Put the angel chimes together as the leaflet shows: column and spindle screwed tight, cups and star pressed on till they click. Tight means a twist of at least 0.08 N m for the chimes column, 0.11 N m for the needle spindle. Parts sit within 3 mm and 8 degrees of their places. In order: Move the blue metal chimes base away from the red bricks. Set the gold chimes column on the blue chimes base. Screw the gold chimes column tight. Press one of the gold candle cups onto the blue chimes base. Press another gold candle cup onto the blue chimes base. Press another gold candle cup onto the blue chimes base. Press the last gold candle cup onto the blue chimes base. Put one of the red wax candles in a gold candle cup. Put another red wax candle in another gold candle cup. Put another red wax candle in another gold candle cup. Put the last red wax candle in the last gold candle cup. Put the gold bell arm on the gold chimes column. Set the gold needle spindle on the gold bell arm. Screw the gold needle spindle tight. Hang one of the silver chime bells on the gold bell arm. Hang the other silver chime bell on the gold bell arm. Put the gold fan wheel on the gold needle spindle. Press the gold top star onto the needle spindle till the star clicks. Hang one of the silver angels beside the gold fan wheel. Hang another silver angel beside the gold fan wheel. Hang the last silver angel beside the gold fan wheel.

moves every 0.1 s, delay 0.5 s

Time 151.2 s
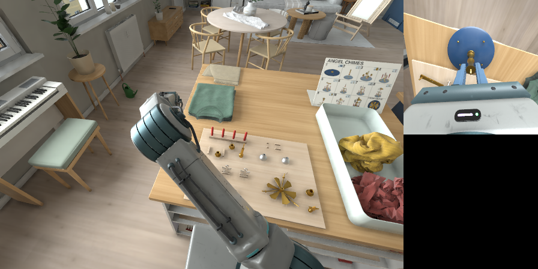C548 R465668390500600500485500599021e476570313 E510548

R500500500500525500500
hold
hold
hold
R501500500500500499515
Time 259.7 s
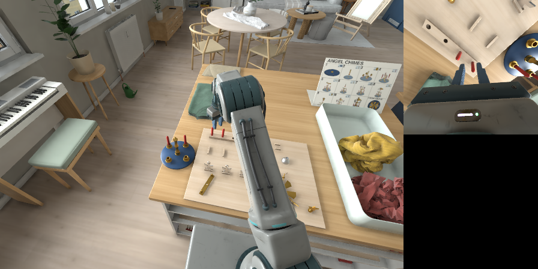C548 R519668415500600499418500443027e519568337 E510548

hold
hold
hold
R501503500
R501507500
R500516500
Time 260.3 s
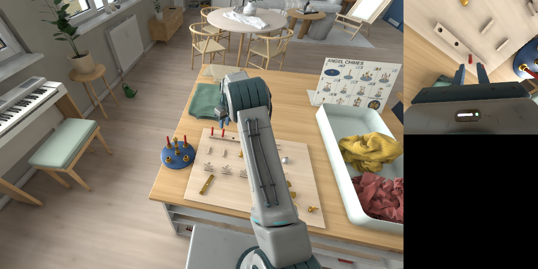C548 R525670417500600500418500443027e524570340 E510548

R500523500
R500527500
R501525500501500500500
R500518500
R500511500
hold
R500501500
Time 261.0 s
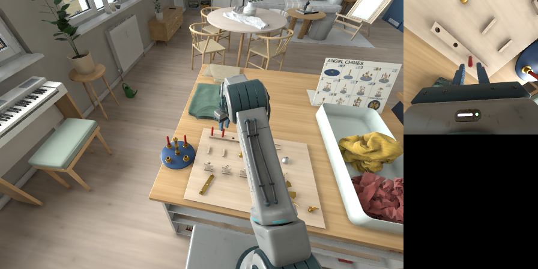C548 R525676417500600500418500443027e524573341 E510548

R500500499500500500473
hold
R500500500
hold
hold
